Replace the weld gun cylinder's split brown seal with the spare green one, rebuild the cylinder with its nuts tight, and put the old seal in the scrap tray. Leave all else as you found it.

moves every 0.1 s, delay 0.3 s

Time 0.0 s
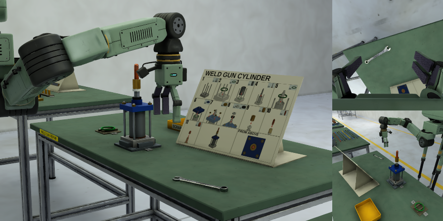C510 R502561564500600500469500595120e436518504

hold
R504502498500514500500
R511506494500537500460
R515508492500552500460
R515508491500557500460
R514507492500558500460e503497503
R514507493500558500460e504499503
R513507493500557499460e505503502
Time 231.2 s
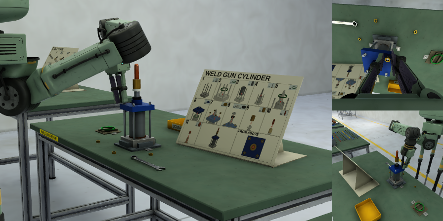C510 R462561665515599497442511581019e475510580

hold
R501499499498491500500
R501499499496475500500
R501498499496473500500
R501498499498485500500
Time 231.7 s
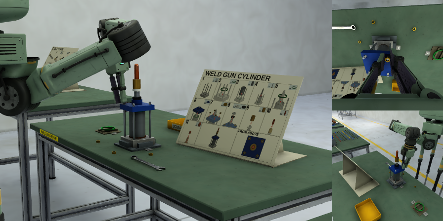C510 R462561666514599497446510583013e475510580

hold
R500499500
hold
hold
hold
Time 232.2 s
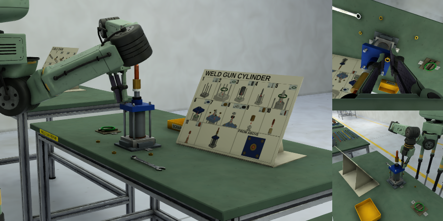C510 R462560665515599498424513564013e477513580

R499495500
R496490499
R490492496e496492498
R484500492
R480513488499499501500
R481525486
R484537486500500501500
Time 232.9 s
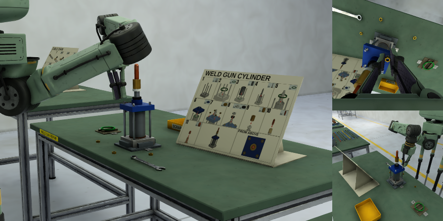C510 R460558665515599498424513564013e476511580

R485546486500500502500
R485551487501500503500
R486552488501500504500
R488551489501500504500
R490550490501500504500
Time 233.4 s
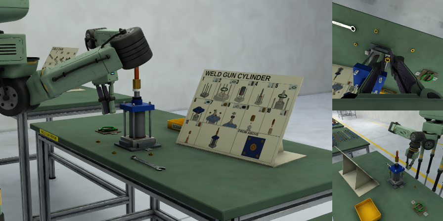C510 R451572658514599497424513563013e477516576

R494537494
R498522498
R499509500
hold
R500500500
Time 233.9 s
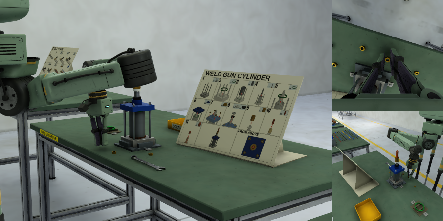C510 R445598653508600499423507563013e481529573

hold
R501501500500500500510
R500501500500500500506
hold
R500501500
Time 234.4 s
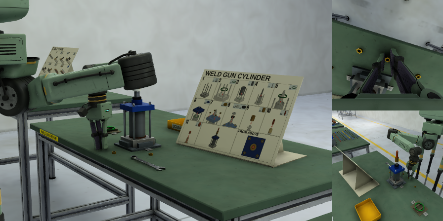C510 R445600653508600499423507563013e481530573

R500498500
R502485500501501499500
R504470501502502497540
R511458503506504494540
R517454504509507491540
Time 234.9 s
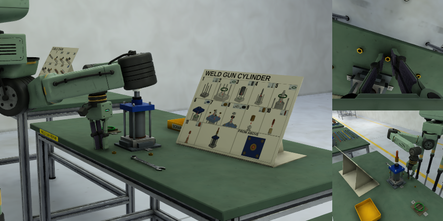C510 R445599653508600499423507563019e481530573

R522453505511509490540
R523452505513509489540
R524452505514509489540
R523454505514509489540
R520463506512508491540
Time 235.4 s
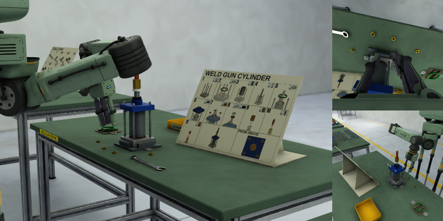C510 R453577654522597511431507572042e477520566

R518473505509506493540
R515488506506504495533
R513500506504502497500
R507504504
R503502501501500499500
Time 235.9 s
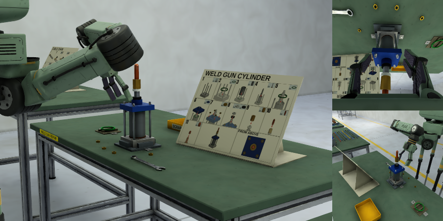C510 R463557657539588526442501582086e471514557

hold
hold
hold
hold
hold
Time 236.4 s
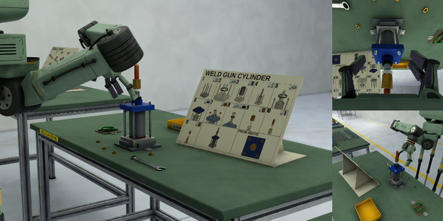C510 R466558658541586528443500582106e471514556

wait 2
R505511504500501500500
R510522507500502500500
R511524507
R509519506
R507516505
R507515505
R505510503
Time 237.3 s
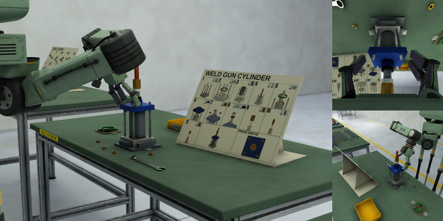C510 R469565660542587527445500583106e473516558

hold
hold
R500499500500500500466
hold
hold
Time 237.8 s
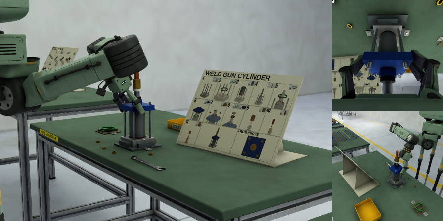C510 R472571662542587528445500583106e474519559

hold
hold
hold
hold
hold
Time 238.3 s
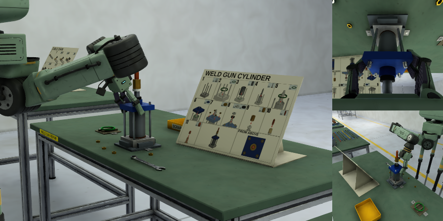C510 R472571662542587528445500583090e474519559

R500496500
R500491500
R500487500
R500486500
R500486500
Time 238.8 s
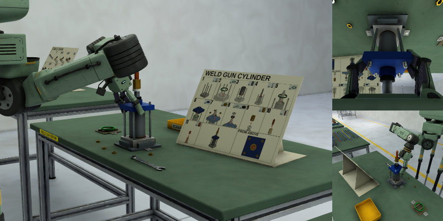C510 R472571662542587527445500583089e474519559

R500484500
R500478499
R499466500
R499457500e502499506
R499451500e504501509
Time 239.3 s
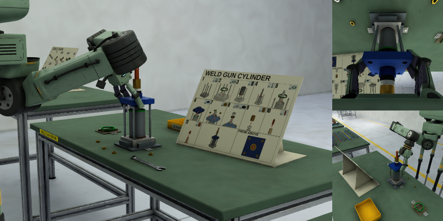C510 R472565662541587527445500583089e473516559

R500450500e499491507
R499452499
R500458498
R503469496
R509480490
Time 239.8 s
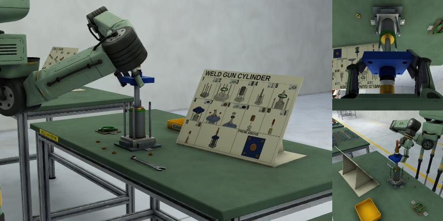C510 R472545662541587527444500583089e473513562

R516488482501500499500
R525497472501499499500e493512467
R532504465e491518460
R534514463501499498500e492528460
R533523464e492534462
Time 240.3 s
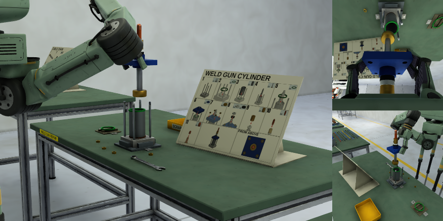C510 R476531658541587527444500583089e470510559

R530533469e492535467
R526537473
R527538473
R528535473
R529534472
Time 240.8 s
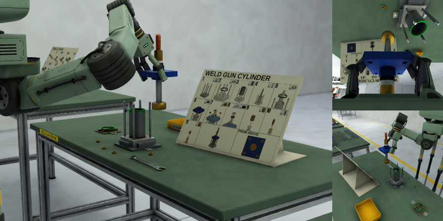C510 R493542640541586529443500582089e466525540

R527534474
R520534480
R511531488
R504524495
R500516498
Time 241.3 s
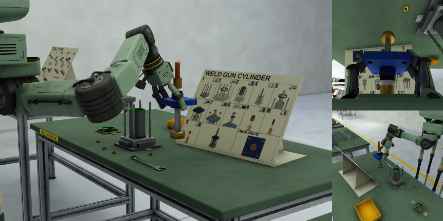C510 R508564626541586529443500582089e460544527

R499511500
R498512500
R498519499
R499529499
R499534500e495523499
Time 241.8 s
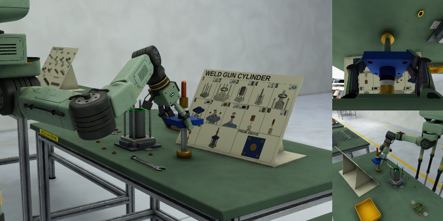C510 R512577623542586529443500582089e457552524

R499532500
R498525500
R498517499
R498508499
hold
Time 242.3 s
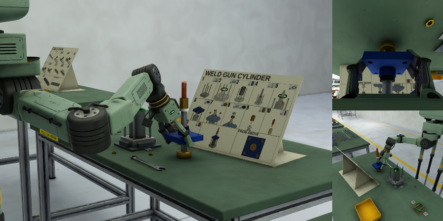C510 R512592623542586529443500582089e455561523

hold
hold
hold
R500501500500500500517
hold
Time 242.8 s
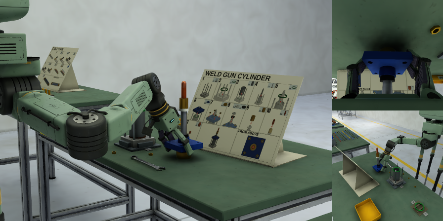C510 R512596623542586529443500582089e454563523

R499500500
hold
hold
hold
R496493497
R490478493
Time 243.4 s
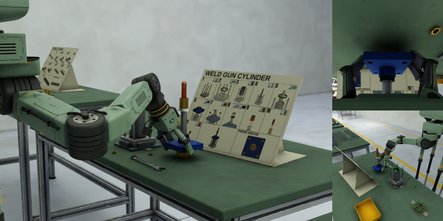C510 R511597623542586529443500582106e454564523

R484467493499500502500
R482466500497500505500
R480465511494500509466
R478463523491500513500
R476459530489500515500e539453546
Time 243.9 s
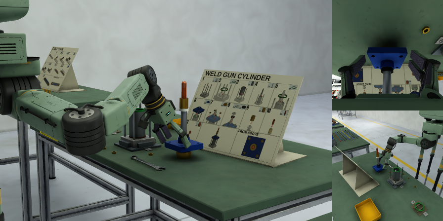C510 R508589621542586529443500582106e453559521

R476459533489500515500e534453550
R477459534490500514500e523444549
R477460535491500512500e516445549
R476467538493500510500e513460549
R473478542495500508500
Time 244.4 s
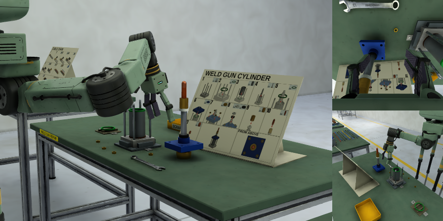C510 R496569632522596515443500582083e468537538

R471487546496500507500
R471495544497500505500
R475502537498500504500
R483508525498500503500
R492508513
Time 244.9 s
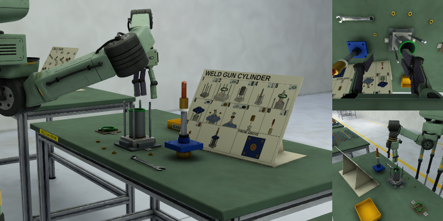C510 R483554653505600503443500582072e475518564

R497504505
hold
hold
hold
hold
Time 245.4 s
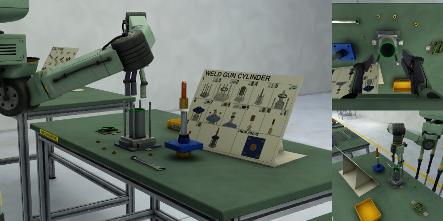C510 R475556665500600499443501582073e478516577

hold
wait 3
R500514499500501500500
R500527499
R500530499500501500500
R500525500
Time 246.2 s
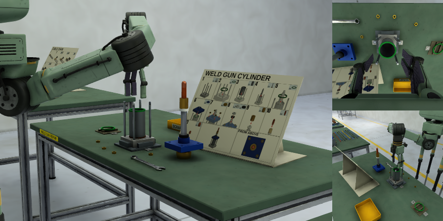C510 R475557665500600500443500582073e478516577

R500521500
R500519500
R500513500
hold
hold
